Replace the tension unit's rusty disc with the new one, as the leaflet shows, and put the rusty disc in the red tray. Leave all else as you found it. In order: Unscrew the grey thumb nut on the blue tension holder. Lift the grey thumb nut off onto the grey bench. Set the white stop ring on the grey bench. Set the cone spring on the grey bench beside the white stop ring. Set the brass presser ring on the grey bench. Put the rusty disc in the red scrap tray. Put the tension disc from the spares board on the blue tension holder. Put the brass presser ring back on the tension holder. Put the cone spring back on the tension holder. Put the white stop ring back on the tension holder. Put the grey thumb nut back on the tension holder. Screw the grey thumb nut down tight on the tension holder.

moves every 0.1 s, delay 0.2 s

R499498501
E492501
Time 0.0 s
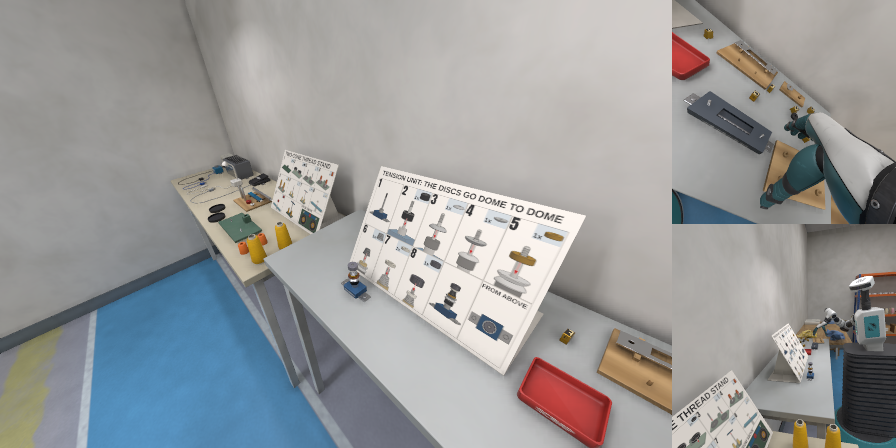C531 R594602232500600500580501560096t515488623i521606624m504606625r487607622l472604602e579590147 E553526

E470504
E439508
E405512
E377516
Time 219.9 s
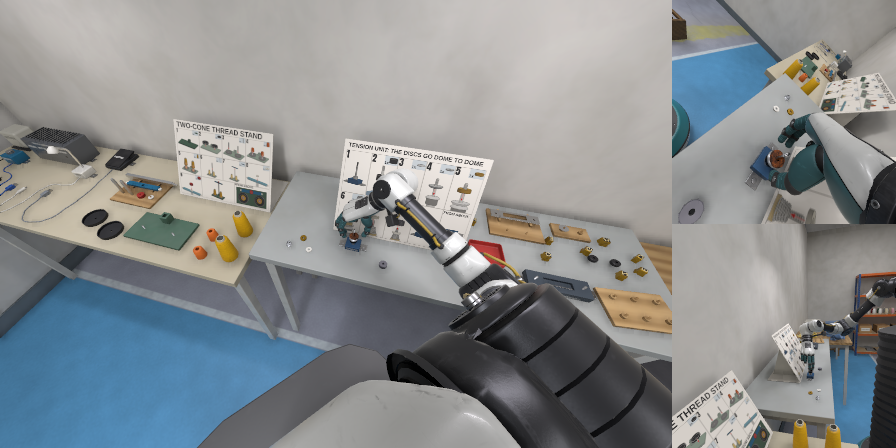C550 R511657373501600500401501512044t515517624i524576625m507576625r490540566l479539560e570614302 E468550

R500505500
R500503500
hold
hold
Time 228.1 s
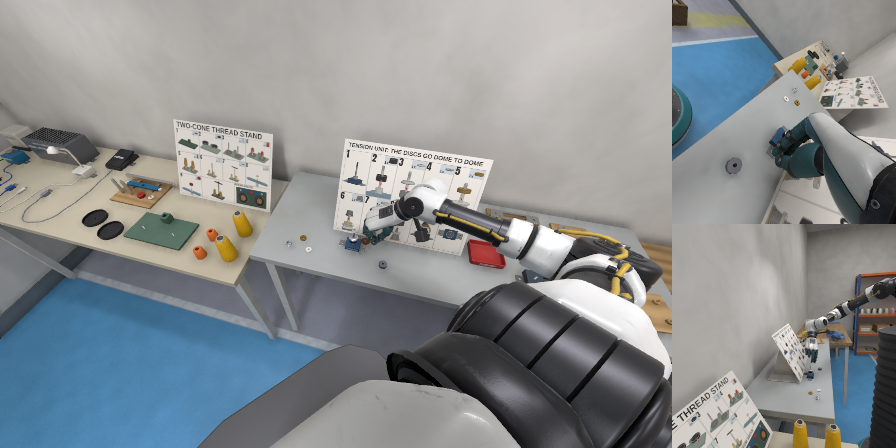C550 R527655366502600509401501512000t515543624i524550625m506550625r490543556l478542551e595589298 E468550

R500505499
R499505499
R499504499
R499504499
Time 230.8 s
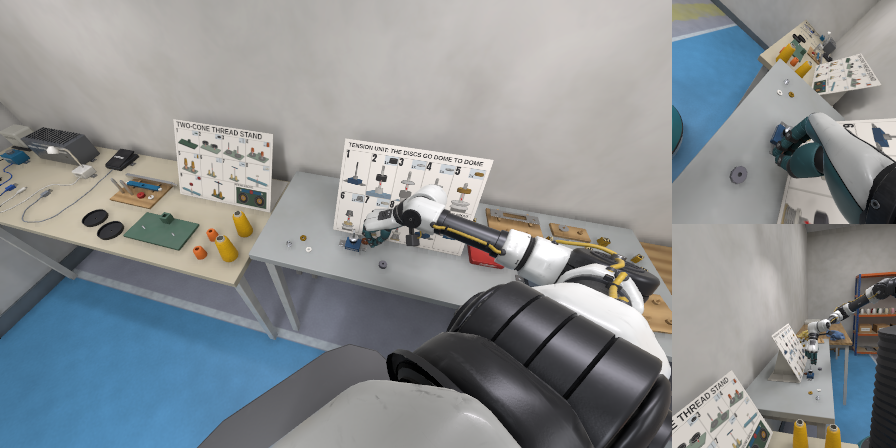C550 R526657365501600504405500532000t515543624i524550625m506550625r490543556l478542551e596591295 E468550

R497494498498512500500
R497495498499512500500
R498496499500513500500
R498497499500514500500
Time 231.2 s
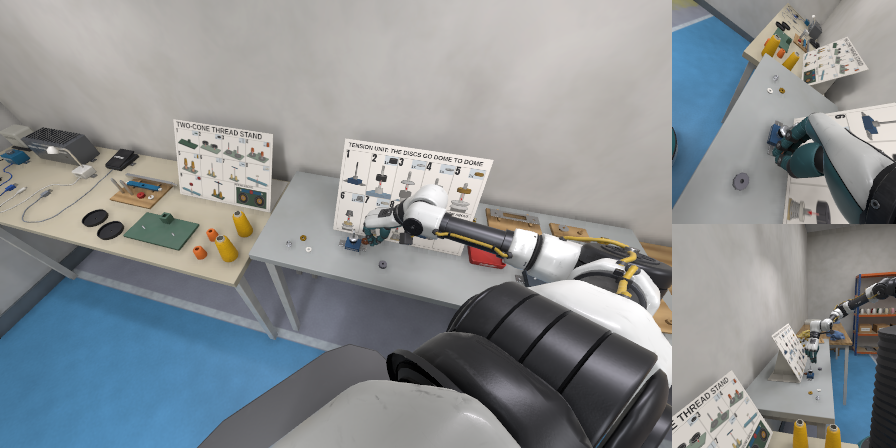C550 R526655365501600501412501547000t515543624i524550625m506550625r490543556l478542551e598587295 E468550

R498497499500514500500
R498497499500514500500
R498498499500514500500
R498498500500514500500
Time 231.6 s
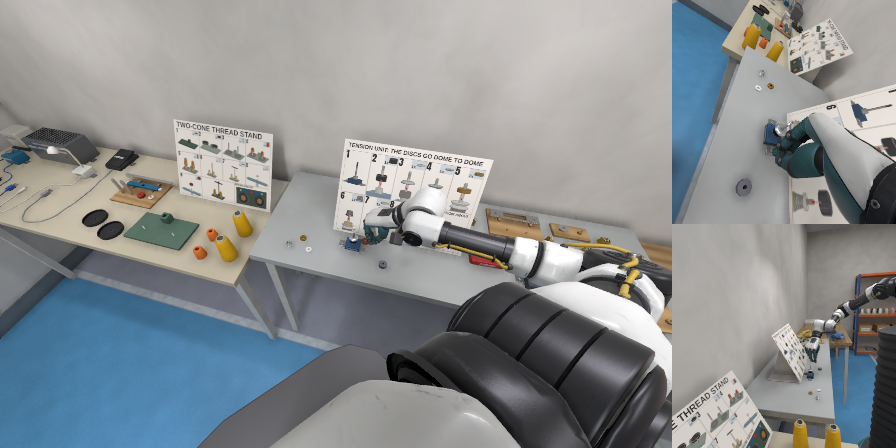C550 R525654364501600500422500563000t515543624i524550625m506550625r490543556l478542551e598589293 E468550

R498497500500514500500
R498497499500514500500
R498497499500514500500
R497498499500514500500
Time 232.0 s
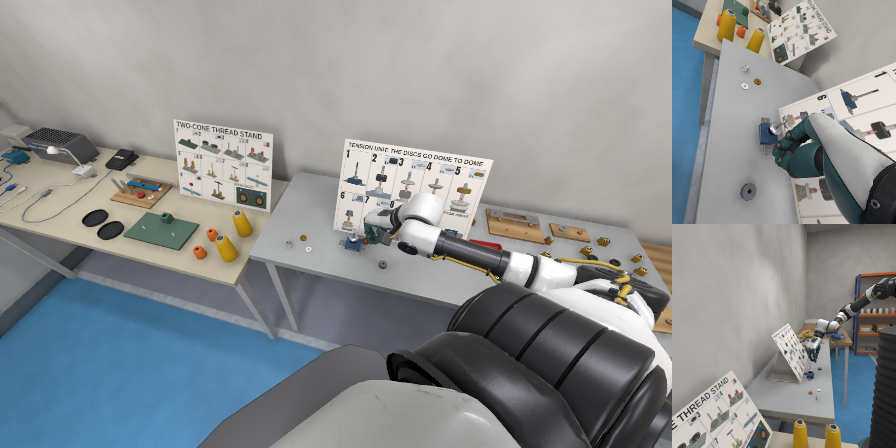C550 R525653364500600500436500577000t515543624i524550625m506550625r490543556l478542551e596595289 E468550

R497498499500514500500
R498498499500515500500
R498498499500514499500
R498498499500514499500
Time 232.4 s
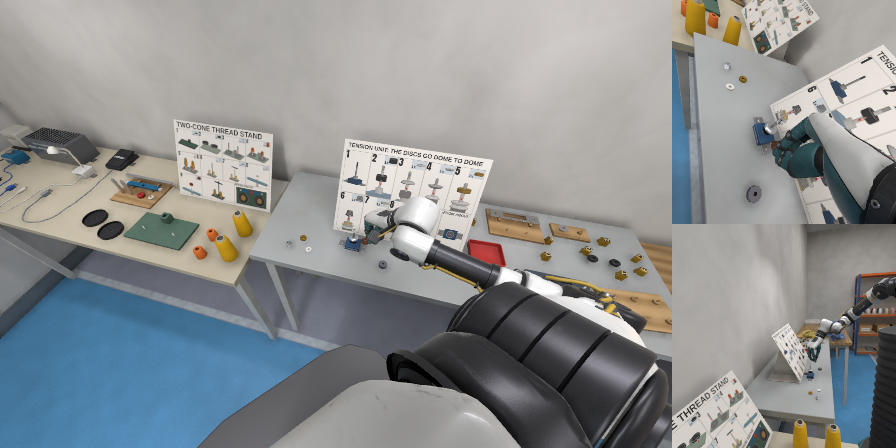C550 R525653364500600500452500588000t515543624i524550625m506550625r490543556l478542551e592603284 E468550

R498498499500513499500
R498498500500513500500
R497499500500513500500
R498499500500512500500
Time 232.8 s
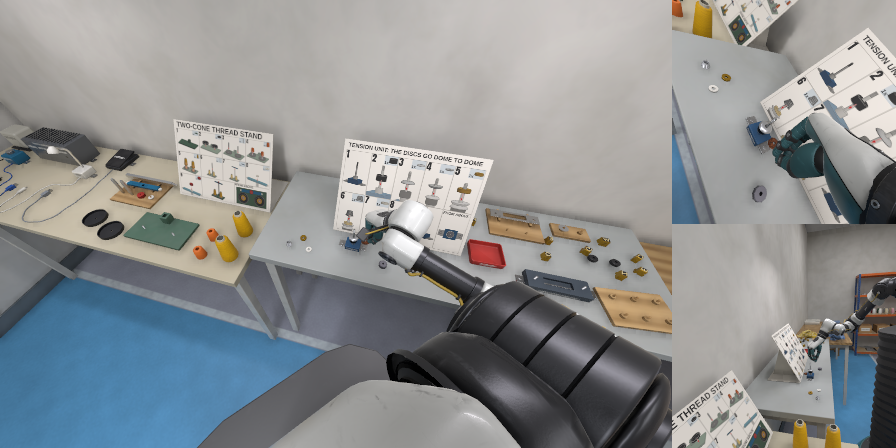C550 R525652363500600500470501595000t515543624i524550625m506550625r490543556l478542551e584613280 E468550

R498499500500512499500
R499499500500511499500
R499499500500511500500
R499499500500510500500
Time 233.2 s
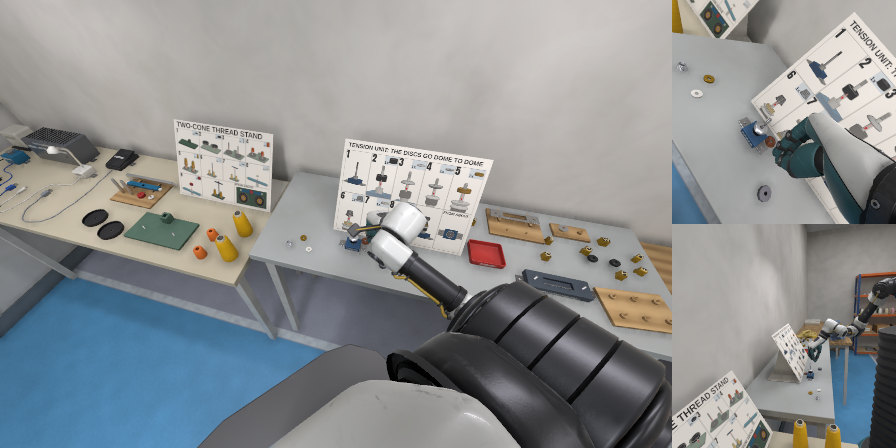C550 R524652364500600500486500599000t515543624i524550625m506550625r490543556l478542551e575621277 E468550

R499498500500510499500
R498498499500509499500
R498498499500508499500
R498498499500507500500
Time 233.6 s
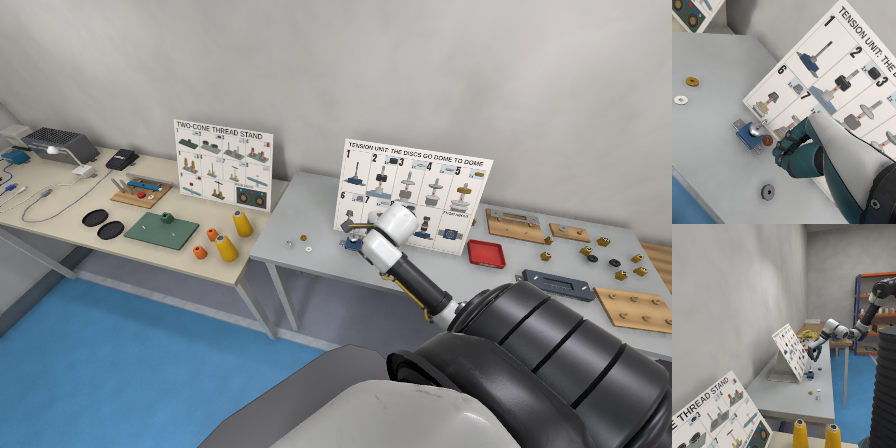C550 R524652364500600499501501600000t515543624i524550625m506550625r490543556l478542551e568626275 E468550

R499499500500506500500
hold
hold
hold
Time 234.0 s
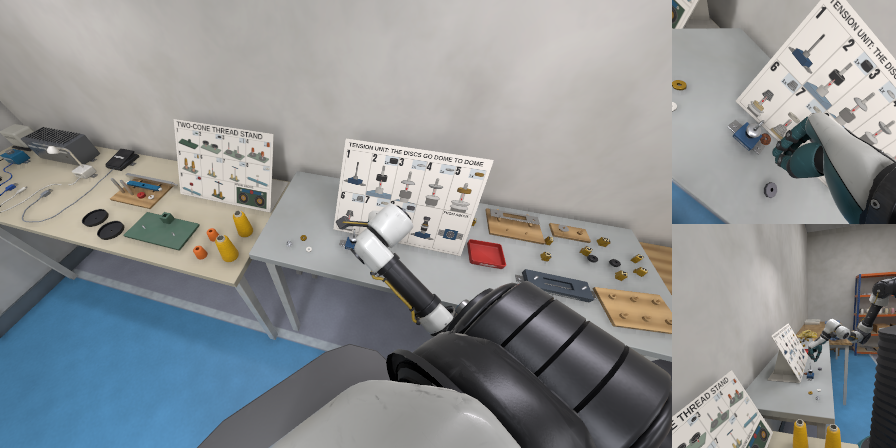C550 R524652363500600499511501599000t515543624i524550625m506550625r490543556l478542551e562629275 E468550

Rt501506498i499497499m500497499
Rt511511496i502508502m501502501r500499501
Rt533522489i508541502m502527508r500494513l501498504
Rt543535476i506571489m501566502r498509549l500498527
Rt536541465i500578470m499585485r493557562l492525551
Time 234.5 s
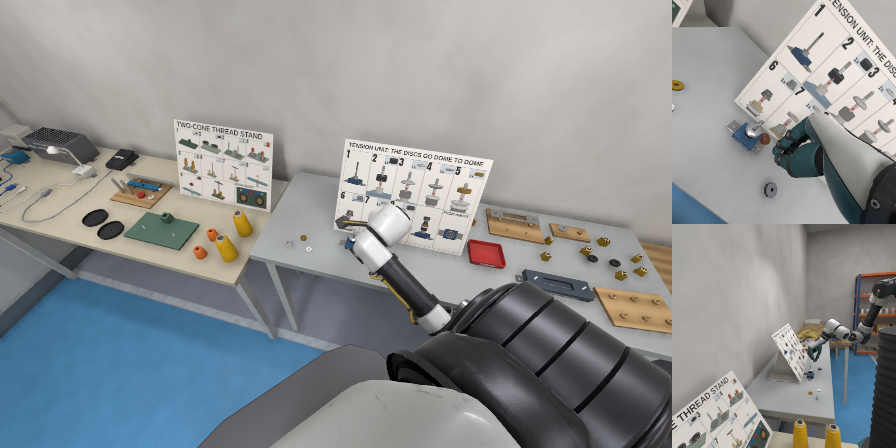C550 R524652363500600499512501599000t520546623i526556627m506552626r490542557l478542551e562629275 E468550

Rt510541460i497550473m497573470r491604528l482571538
Ri496521484m497536478r495589496l478581506
Rt494512488i498506494m498512490l486551488
Rt496501501i499499501m499496503l496515491
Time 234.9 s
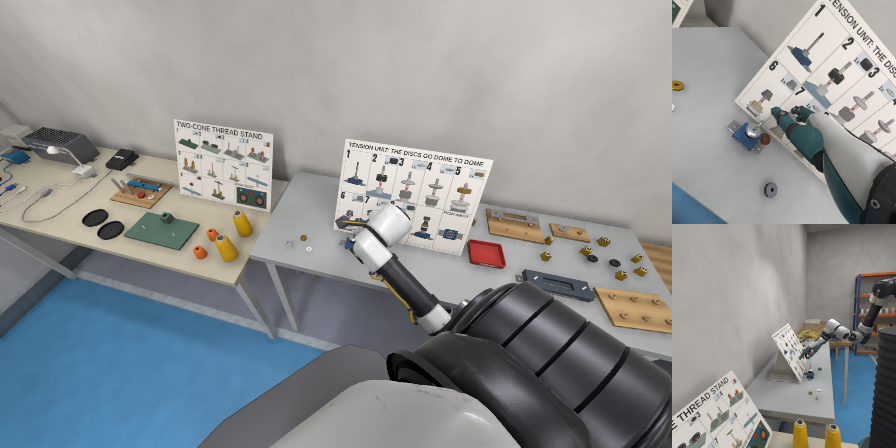C550 R524652363500600499512501599031t563595582i528638603m505645611r482617617l466585605e562629275 E468550

Rt496492510i501488510m500450520r501478513l500496503
Rt490485515i502481515m501403499r504424512l508458514
Rt481481514i502478515m501404458r507401473l518425492
Rt480484509m500444442r506429445l518431461
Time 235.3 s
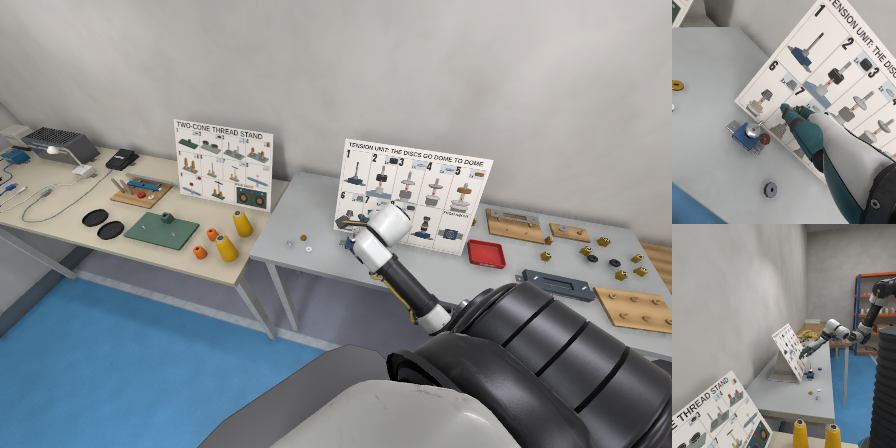C550 R524652363500600499512501599013t555597583i528633607m504618624r484626612l459613594e562629275 E468550

Rt486491505i500491505r503474446l517467452
Rt495497499i500493503l506495473
Rt499498500m500500493l499500491
R499499499t500498500
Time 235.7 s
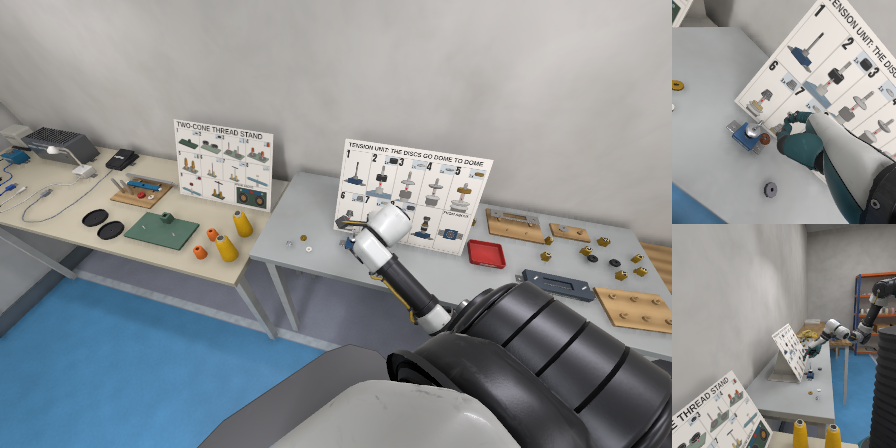C550 R524652363500600499512501599000t533580595i529614619m505540569r490538563l479537560e562629275 E468550

R498504497t500498501l500501498
R497510495t499499500l501501498
R497516493
R497519492
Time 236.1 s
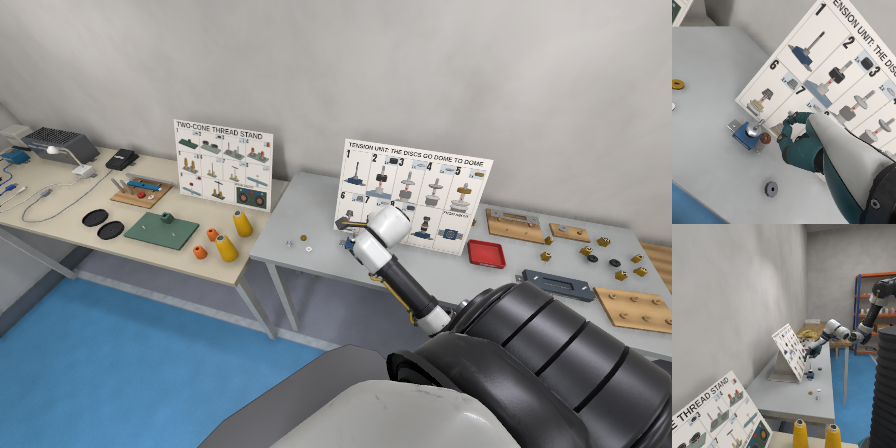C550 R524653363500600499512501599000t533578595i529610621m505540564r490537559l478537555e561629274 E468550

R498520494
R498519497
R499517499
R499516500
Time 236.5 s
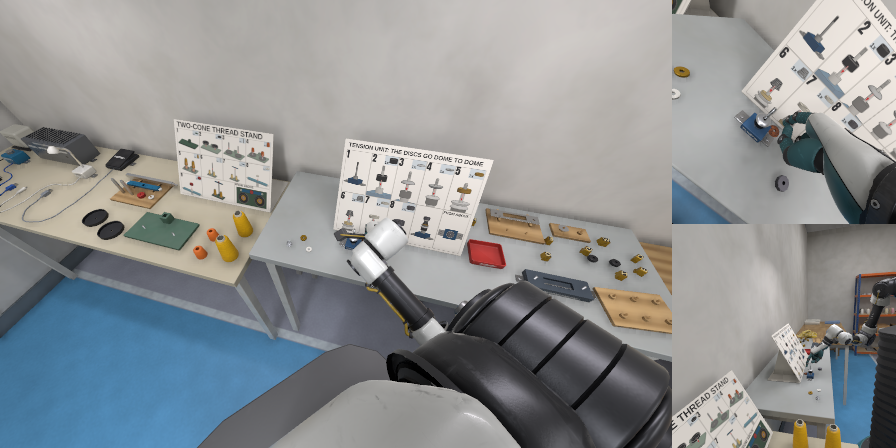C550 R524661361500600499512501599000t532578594i529610621m505540564r490537559l478538554e558631269 E468550

R499512500
R498510499
hold
hold
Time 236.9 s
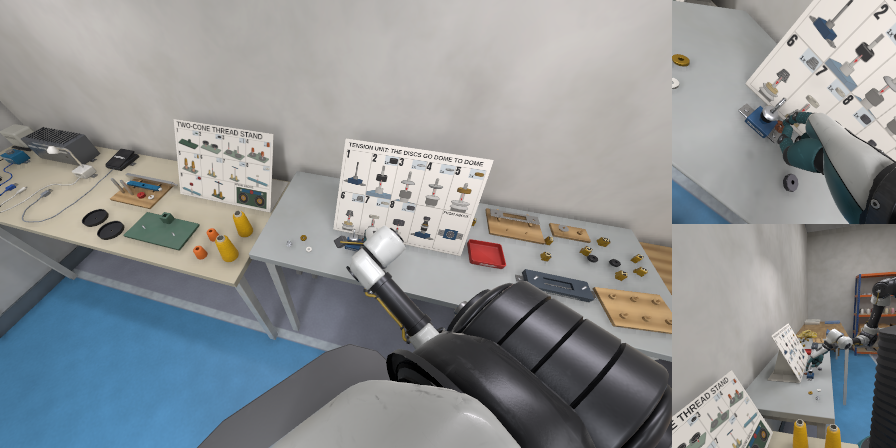C550 R523667360500600499512501599000t532578594i529610621m505540564r490537559l478538554e557632266 E468550

hold
hold
R499499500
R499499501
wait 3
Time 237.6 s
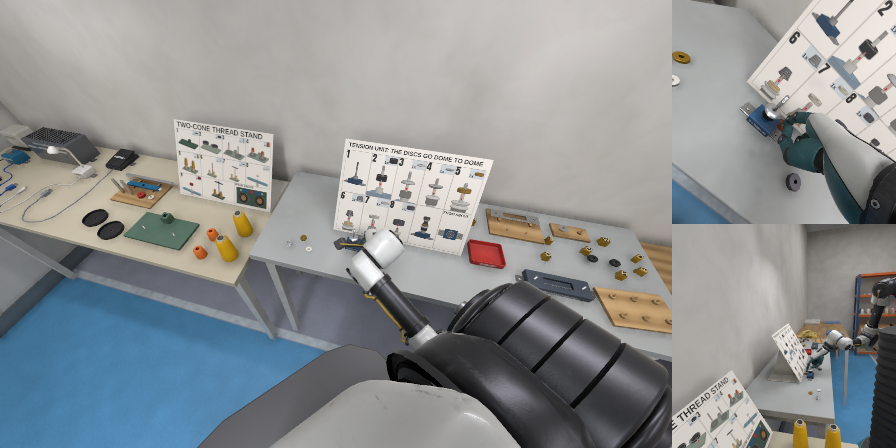C550 R523668360500600499512501599000t532578594i529610621m505540564r490537559l478538554e556632266 E468550

R500501502
R501503503
R501505503
R500505501
R499505500
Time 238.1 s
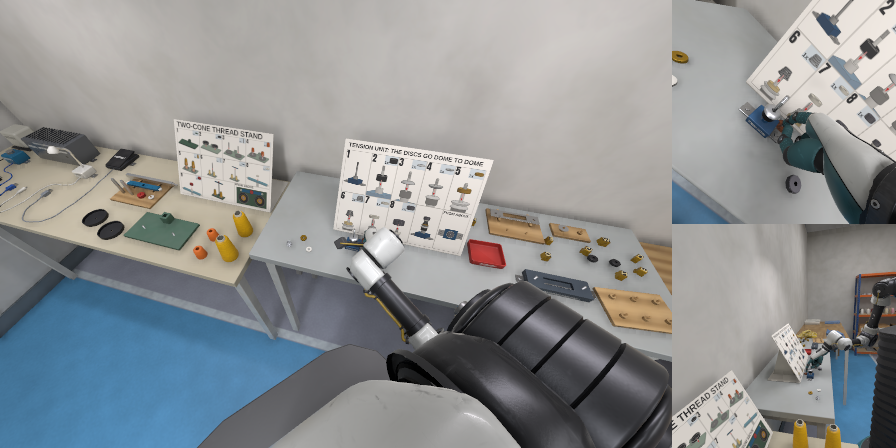C550 R524669361500600499512501599000t532578594i529610621m505540564r490537559l478538554e556632266 E468550

R498504500
hold
R499502499i500499501
hold
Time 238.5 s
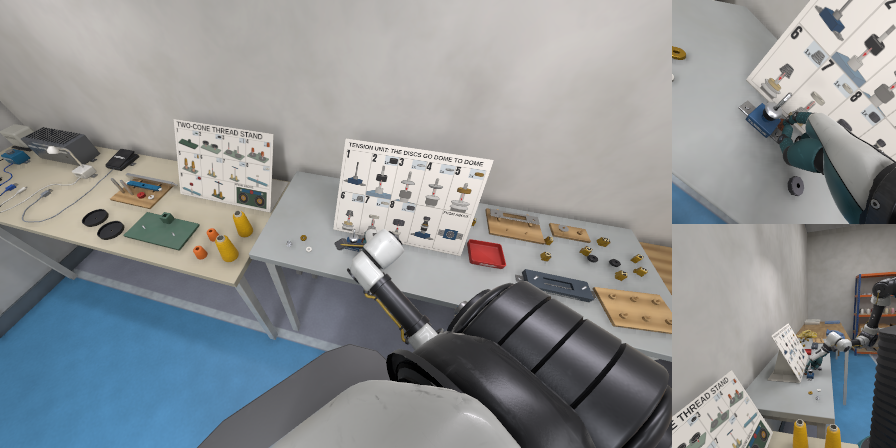C550 R524671362500600500512500599000t532578594i529611621m505540564r490537559l478538554e556632266 E468550

hold
Ri499497501
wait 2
R501501499
R503502499i500497502
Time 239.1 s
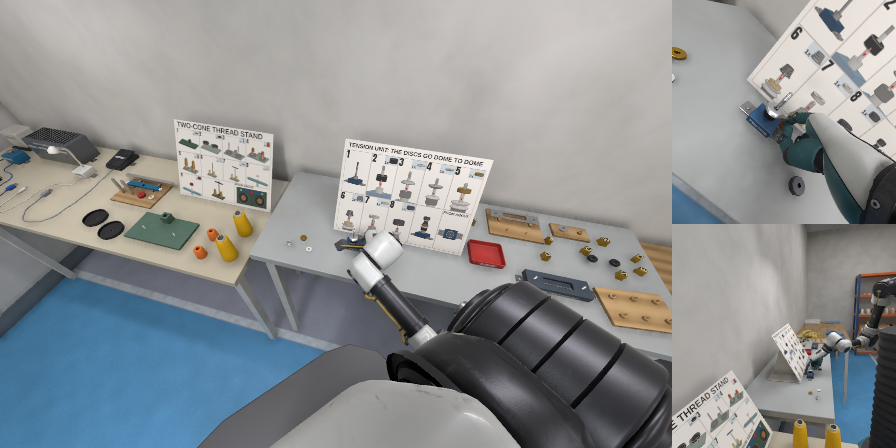C550 R524671362500600501512499599000t532578594i529611621m505540564r490537559l478538554e556632266 E468550

R505501498
R506501498i499496502
R506501498i498498501
R506501497
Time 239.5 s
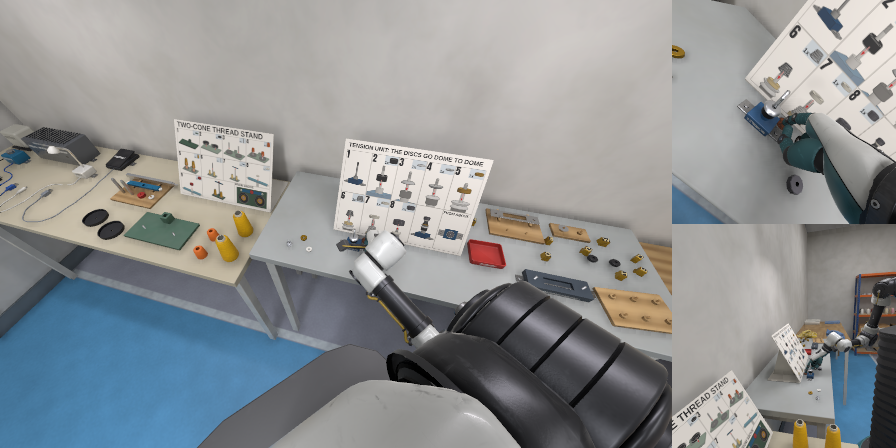C550 R525671362500600501512499599000t532578594i530611621m505540564r490537559l478538554e558631266 E468550

R506502497i498499500
R506501497
R506501497
R506501496i498495501
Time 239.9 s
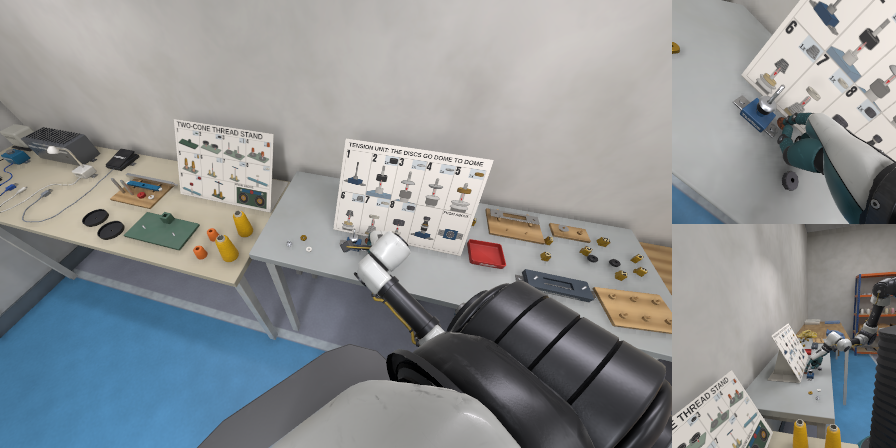C550 R527671361500600501512499599000t532578594i530612621m505540564r490537559l478538554e561630265 E468550

R505501495
R505501493i498494502
R504501491
R503500489i499494502
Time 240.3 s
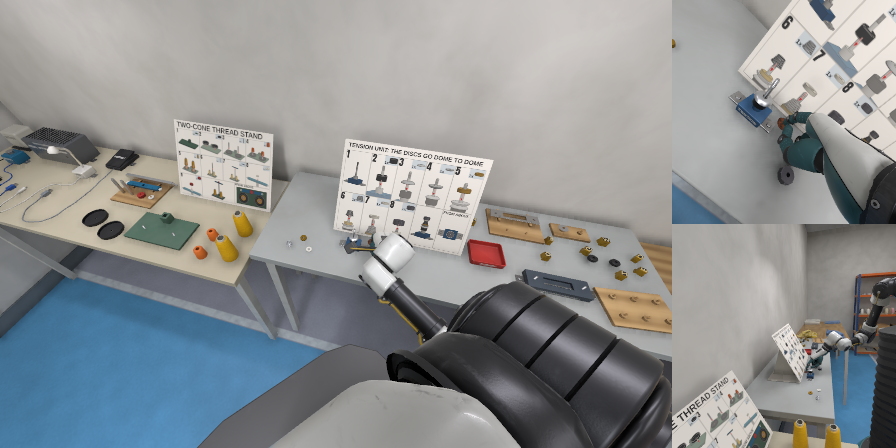C550 R529671360500600501512499599000t532578594i529611620m505540564r490537559l478538554e565629265 E468550

R501500489i499494502
R499501490
R498501491i499494502
R497501491
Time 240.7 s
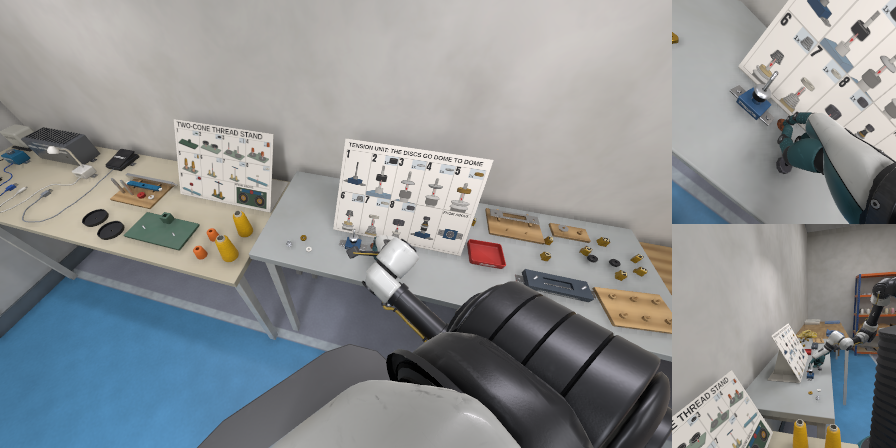C550 R531671356500600501512499599000t532578594i528610621m505540564r490537559l478538554e567627262 E468550

R497502491i500494502
R497502491
R498502491
R498502490
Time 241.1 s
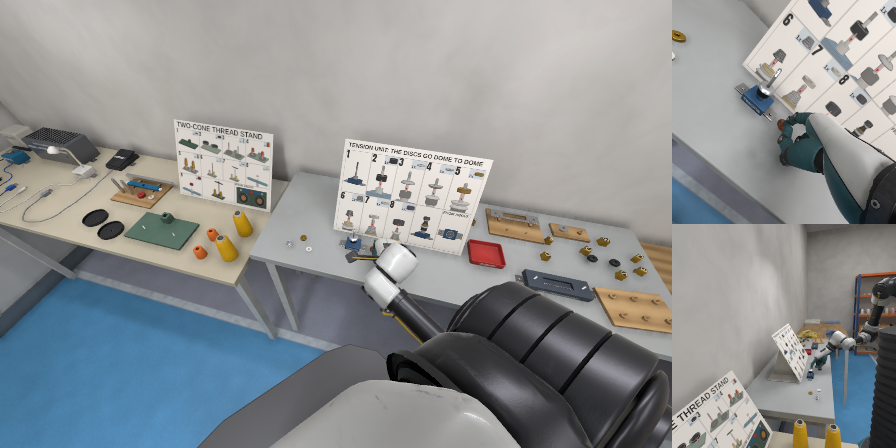C550 R530671353500600501512499599000t532578594i528609621m505540564r490537559l478538554e566628259 E468550

R498502490i500494502
R498502491
R498502491i501494503
R497502491
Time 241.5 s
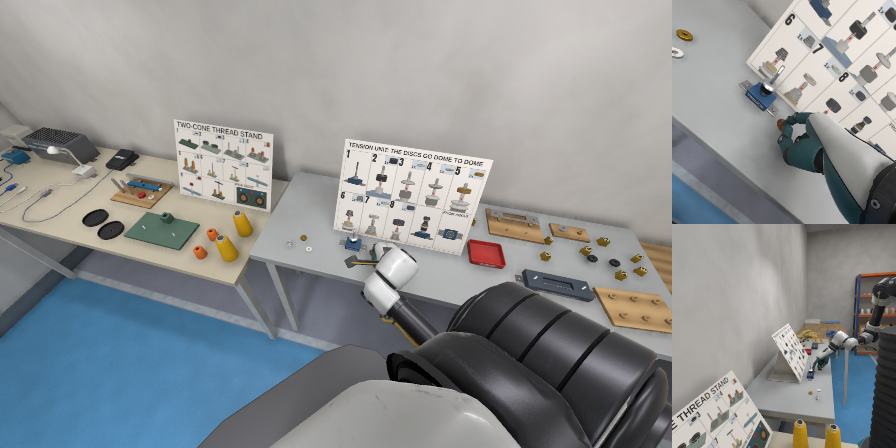C550 R529671350500600501512499599000t532578594i528609621m505540564r490537559l478538554e566628256 E468550

R497502491i500494503
R497502492i500495502
R497502492i499494502
R497501493i499493502
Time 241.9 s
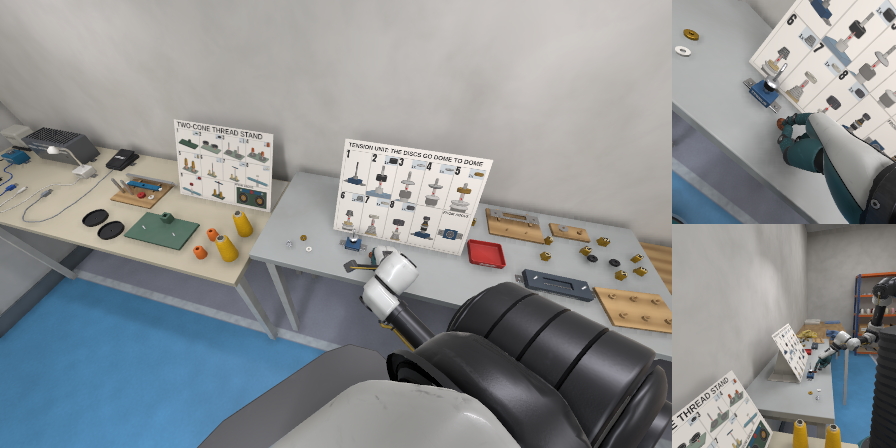C550 R528671347500600501512499599000t532578594i529610622m505540564r490537559l478538554e564628252 E468550

R498501493
R498502494i500494501
R499502496i500496501
hold
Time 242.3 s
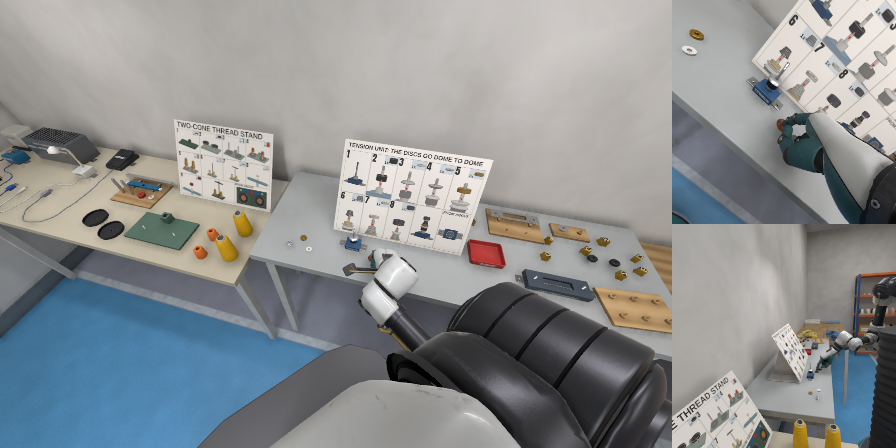C550 R528671345500600501512499599000t532578594i529609622m505540564r490537559l478538554e563628250 E468550

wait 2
R499499499i499496501
R499496499
R499492500499501499500
R498489501
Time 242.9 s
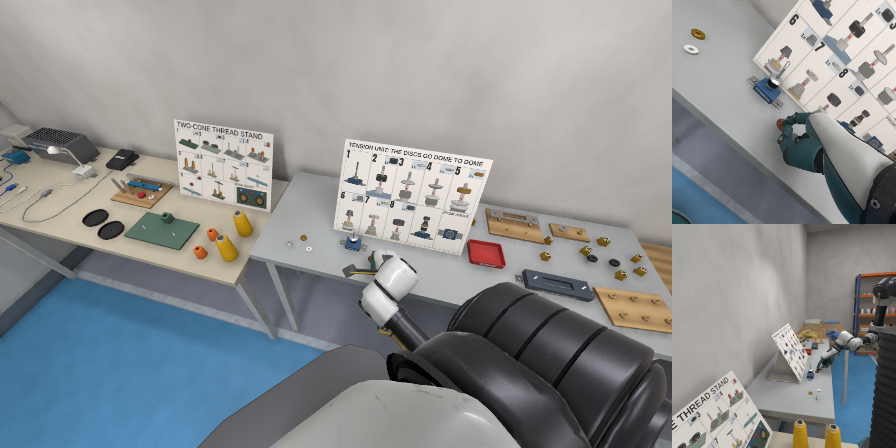C550 R528671344500600501512499599000t532578594i529609622m505540564r490537559l478538554e563628249 E468550

R498486503500502500500i500503499
R498486504500503500500i500504499
R498486509500504500500
R496487514500504500500
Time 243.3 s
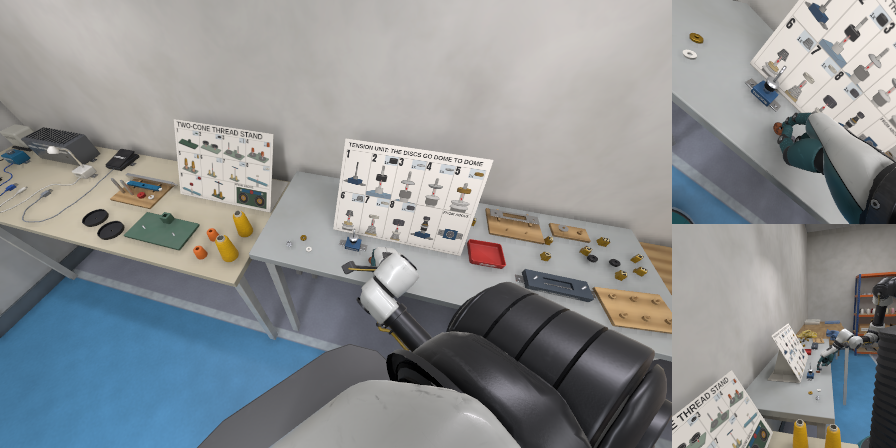C550 R528667344500600500513500599000t532578594i528606622m505540564r490537559l478538554e563628250 E468550

R495487519500505500500
R495488521499506500500
R495489520500506500500
R496492517500505499500
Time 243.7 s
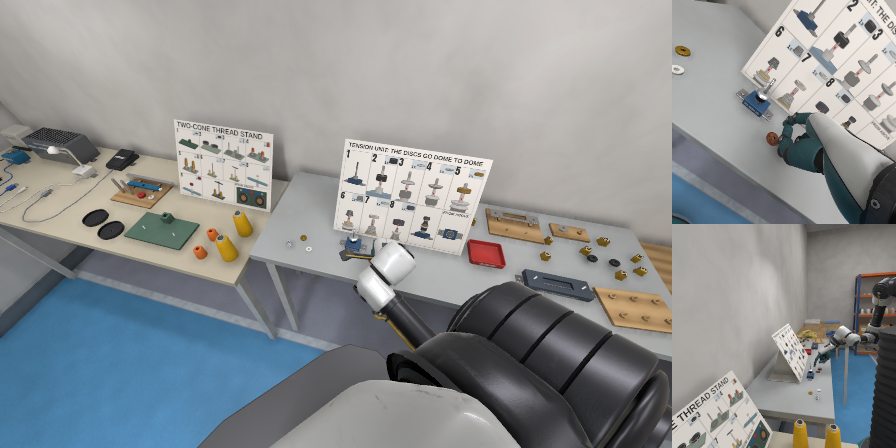C550 R527662349500600500519500598000t532578594i528609621m505540564r490537559l478538554e561630256 E468550

R497495510
R498497504
R499498500500500500500
hold
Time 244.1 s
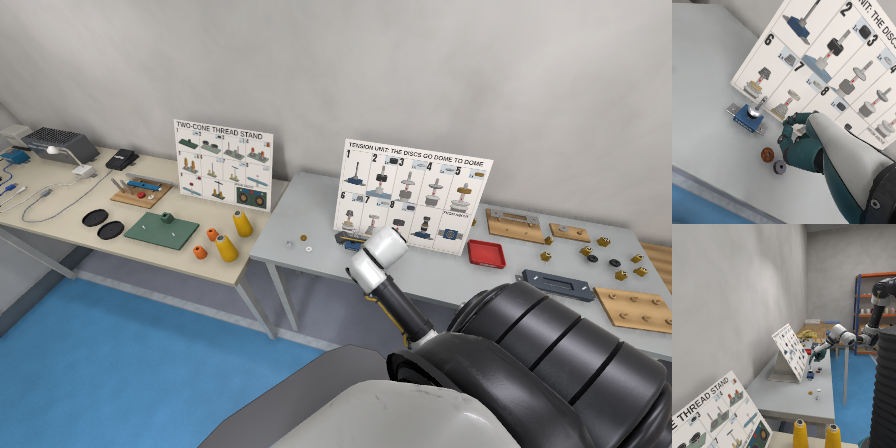C550 R526659356500600500526500597000t532578594i528610621m505540564r490537559l478538554e557632264 E468550

R499499500
Rt500498502
Rt499485515i496499501m501501502
Rt494456530i492498502m501502505r500501501l500500501
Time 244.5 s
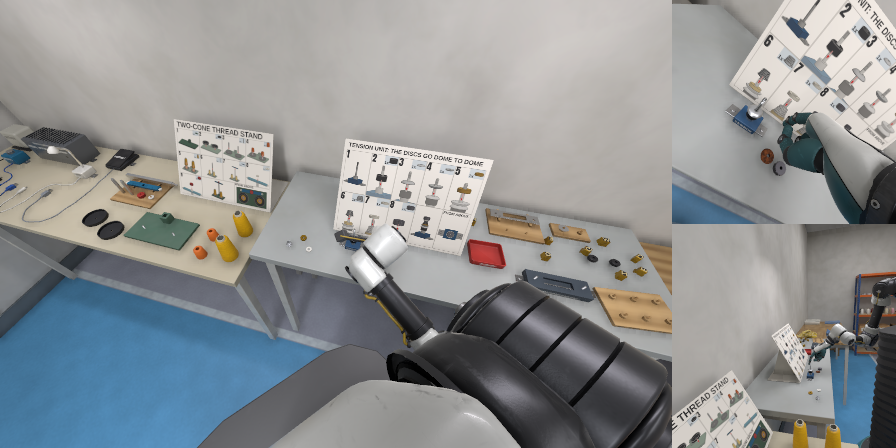C550 R526659356500600500526500597000t532578594i528610621m505540564r490537559l478538554e557632264 E468550

Rt489431529i489496502m501503508r500501503l500500503
Rt486429514i491496501m501502507r500502506l501500503
Rt489456502m500502505l501501504
Rt493475495m500501503
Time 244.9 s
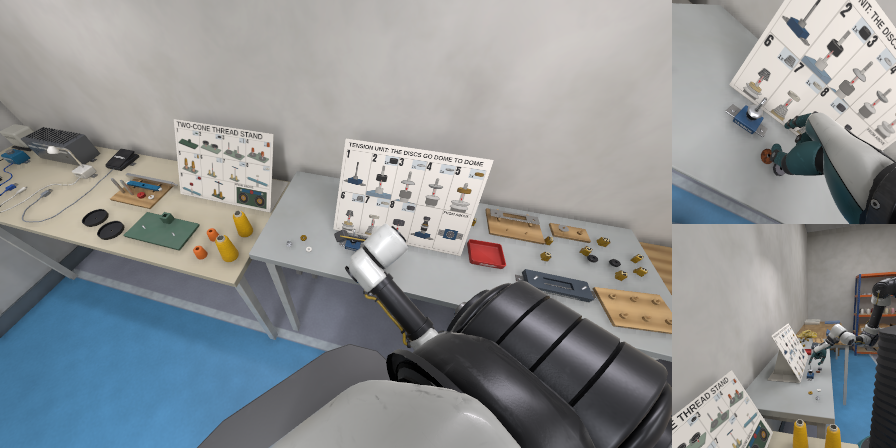C550 R526659356500600500526500597021t528539624i521608623m506541569r490538560l478538555e557632264 E468550

Rt496489497l500501502
Rt498493498r500501501
hold
hold
